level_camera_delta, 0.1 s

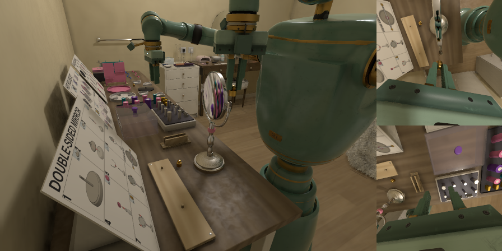R -140 206 836, 0 100 0, -45 0 89, 45. L 116 127 478, 0 100 0, 100 0 0, 12. Camera 459, 1 45 89, 100 -2 0

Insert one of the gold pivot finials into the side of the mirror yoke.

R500500500 L499494516501497500488
